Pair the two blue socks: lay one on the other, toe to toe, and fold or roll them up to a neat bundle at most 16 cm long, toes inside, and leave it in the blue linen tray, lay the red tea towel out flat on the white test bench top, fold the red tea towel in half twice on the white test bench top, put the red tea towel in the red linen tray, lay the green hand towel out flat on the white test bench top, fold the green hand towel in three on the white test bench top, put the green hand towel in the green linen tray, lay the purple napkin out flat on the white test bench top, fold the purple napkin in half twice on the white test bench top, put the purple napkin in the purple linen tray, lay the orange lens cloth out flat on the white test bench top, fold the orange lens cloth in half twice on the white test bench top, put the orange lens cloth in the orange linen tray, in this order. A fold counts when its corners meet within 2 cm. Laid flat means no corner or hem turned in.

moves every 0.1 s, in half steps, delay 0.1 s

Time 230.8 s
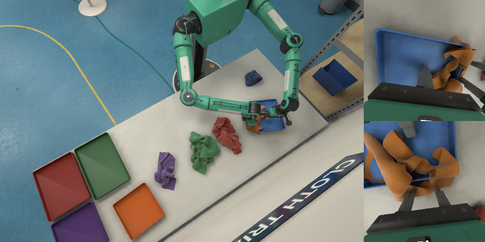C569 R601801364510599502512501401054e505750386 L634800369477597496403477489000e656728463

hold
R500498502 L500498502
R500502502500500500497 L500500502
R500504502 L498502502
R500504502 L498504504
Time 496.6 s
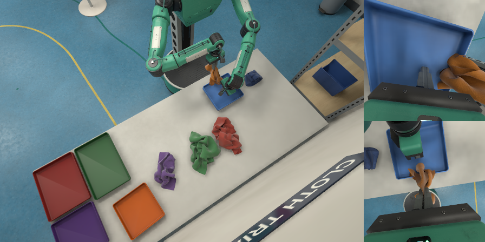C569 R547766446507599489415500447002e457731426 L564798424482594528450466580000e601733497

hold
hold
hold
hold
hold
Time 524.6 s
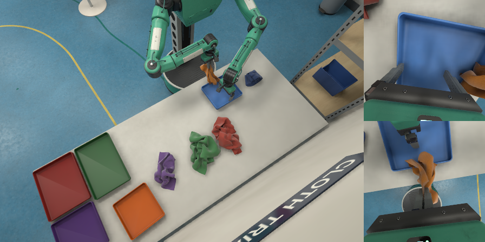C569 R541779457508599488415500447002e453737428 L569800417503600496447505584108e611729500

hold
hold
hold
hold
hold
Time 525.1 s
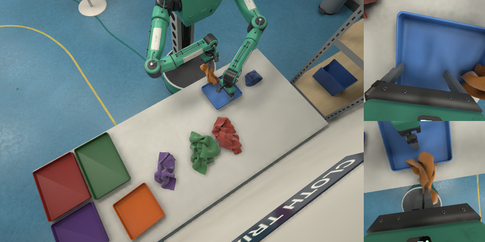C569 R541779457508599488415500447002e453737428 L569801417503600496447505584108e611729500

hold
L502500502
L502504502
L500506502
L500506502
hold
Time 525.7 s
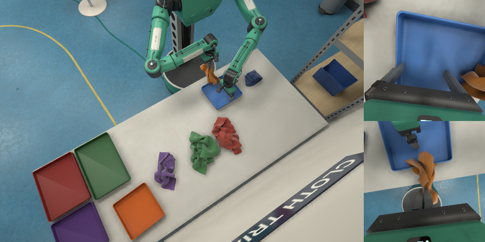C569 R541779458508599488415500447002e453736428 L569801417503600496447505584108e611729500

hold
hold
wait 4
R504494498
R508488492
R510482486
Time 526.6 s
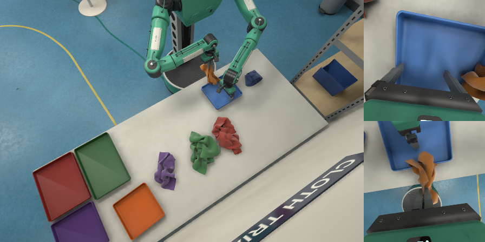C569 R541779457508599488415500447002e453736428 L569801417503600497447504584108e610730500

R512478482
R514496480
R516494478
R514484480
R514476480e508482494
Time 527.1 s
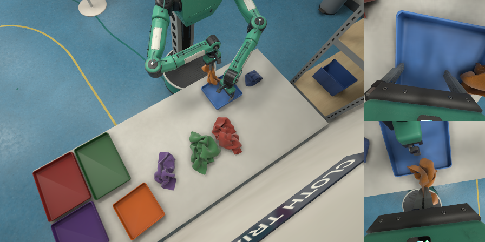C569 R544776452508599488415500447002e454735427 L569801416502600497447504584108e610730500

R512480484
R508484488
R504488494
hold
hold
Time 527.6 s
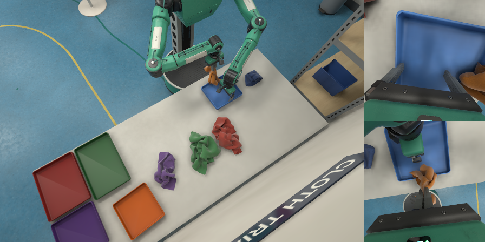C569 R547773448508599489415500447002e456732426 L569801416502600497447504584108e611730500

hold
hold
hold
R500492504
R498488506
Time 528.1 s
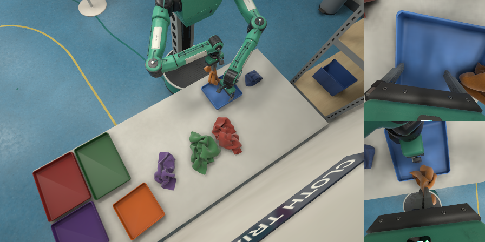C569 R547772448508599488415500447002e456732426 L569801416502600497447504584108e611730500

R494484508
R492482508
R494484508
R496486506
R498488504
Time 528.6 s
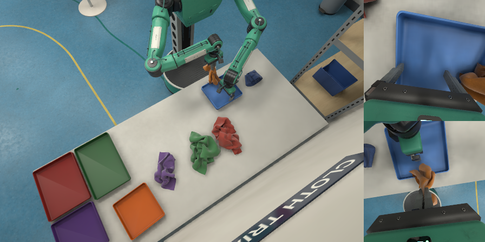C569 R545770449508599488415500447002e455731426 L569801416502600497446503584108e610730499

hold
hold
hold
hold
hold
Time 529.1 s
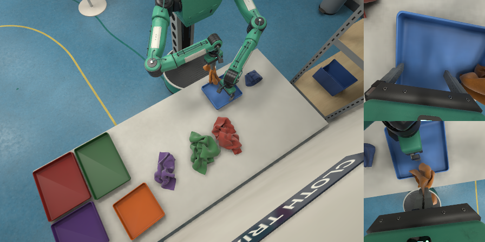C569 R545770449508599489415500447002e455731426 L569801416502600498446503584108e610730499

R498488506
R496484510
R492482512
R490480512 L502512502
R492480512
R494482512
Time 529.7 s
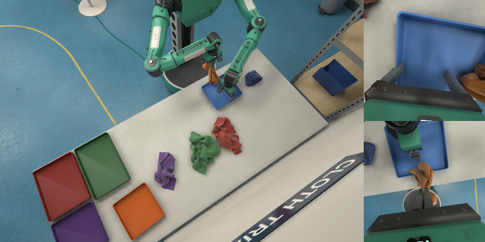C569 R544769451507599489415500447002e454730426 L569800417501600498446502584108e610730499

R498484508
R500476504
R500476504
hold
hold
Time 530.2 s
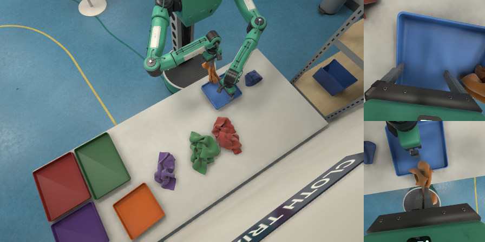C569 R543767452507599489415500447002e454730426 L568799417500600500447500585108e610729499

hold
hold
R502480504
R504474504
R504472504 L506522500490500492500
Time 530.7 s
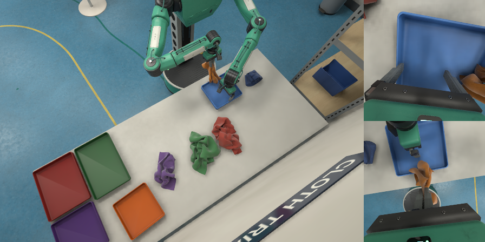C569 R543766452507599489415500447002e454729426 L568799417500600500447500585108e610729499

R504472502
R504474502
R502476504
hold
hold
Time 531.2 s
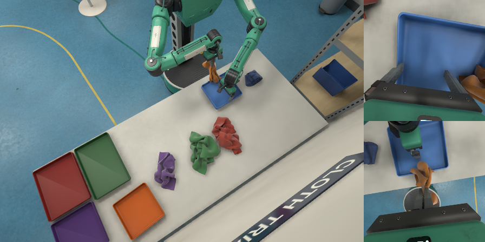C569 R544765452507599489415500447002e455729426 L568798417499600501447499585108e610729499

hold
hold
hold
R504476502
R504472502
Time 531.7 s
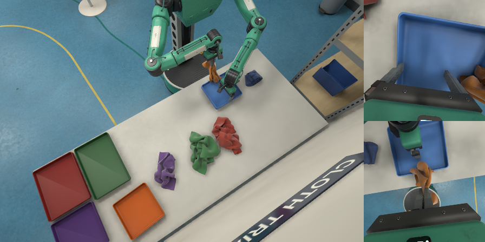C569 R544765452507599489415500447002e455729426 L568798417499600501447499585108e610729499

R506470502
R504468502
R504472502
hold
hold
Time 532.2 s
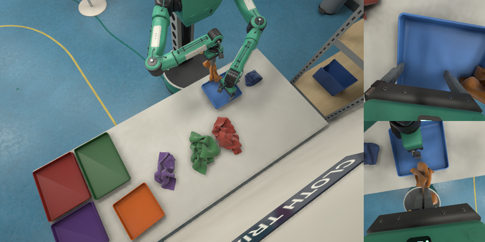C569 R544763451507599489415500447002e456728426 L568798417499600502447498585109e610729499

hold
hold
hold
hold
R498478506
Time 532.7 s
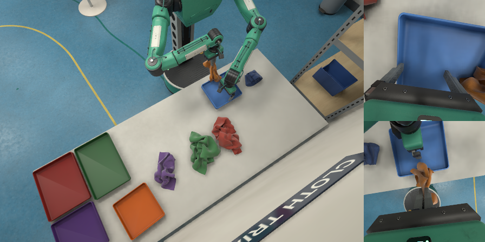C569 R545763451507599489415500447002e456728426 L568798417499600502447498585109e610729499

R496478510
R492480516
R490482520
R492482520
R494480516
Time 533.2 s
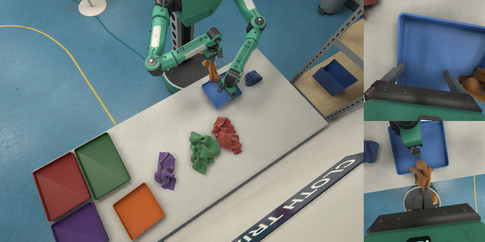C569 R543764454507599489415500447002e455728426 L568798417498600502447498585109e610729499

R496478512
hold
hold
hold
R496480508
R494482512
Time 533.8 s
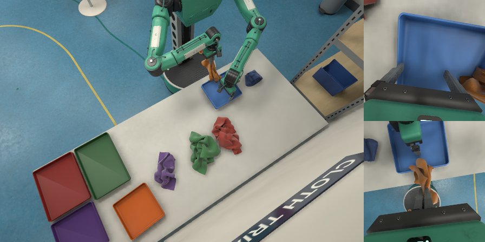C569 R542764455507599489415500447002e455729426 L568798417498600502447497585109e610729499

R492484518
R490488522
R490488522
R492484518
hold
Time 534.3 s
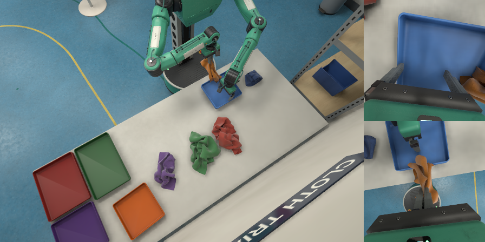C569 R540766458507599489415500447002e454730426 L568798417499600502447498585109e610729499

R496480510
hold
R498480508
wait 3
R496482512
R494486516
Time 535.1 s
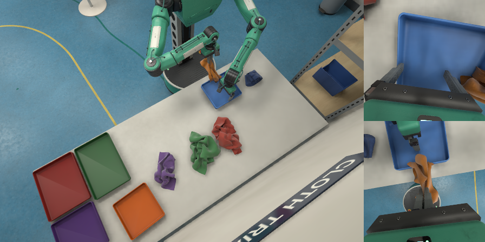C569 R540766458507599489415500447002e454730426 L568798417499600502447498585109e610729499

R492488520
R490490522
R490492522
R490490520
hold
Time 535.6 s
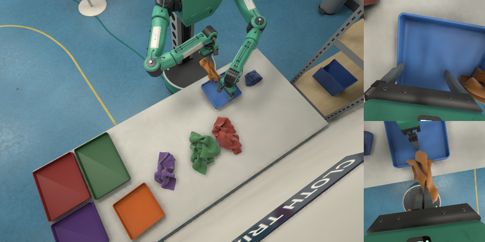C569 R538768461508599488415500447002e453732427 L568798417499600501447499585109e610729499

hold
hold
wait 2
R496486514
R494490518
R490494522
